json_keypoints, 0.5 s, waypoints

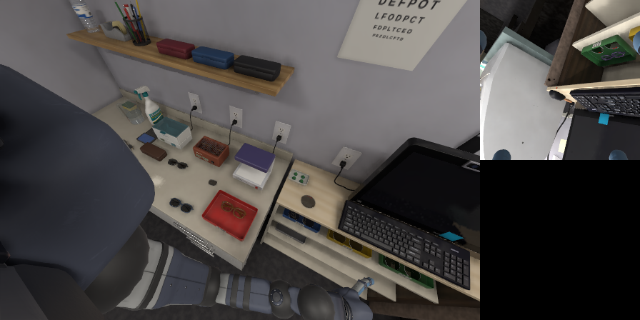R 478 206 184, 69 30 -66, -14 95 28, 150, tips 0 -86 147, 86 0 147, 0 86 147, -86 0 147. Base. Head 122 52. Camera 160 64 813, -33 53 -78, 85 53 0
{"arm": {"points": [394.9, 170.1, 263.0, 490.2, 124.9, 160.6, 466.2, 286.5, 208.1], "thumb": [0.0, -86.4, 146.9], "index": [85.8, 0.4, 146.7], "middle": [0.0, 86.2, 146.7], "ring": [-85.8, -0.1, 146.9]}, "base": [0.0, 0.0, 0.000], "head": [2.127, 0.902]}

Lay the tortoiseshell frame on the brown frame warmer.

{"arm": {"points": [395.1, 170.1, 263.0, 490.5, 124.9, 160.7, 466.4, 286.5, 208.2], "thumb": [0.0, -86.4, 147.0], "index": [85.6, 0.3, 147.2], "middle": [0.0, 85.6, 146.5], "ring": [-86.1, -0.1, 146.8]}, "base": [-109.6, 30.7, -0.002], "head": [2.125, 0.902]}
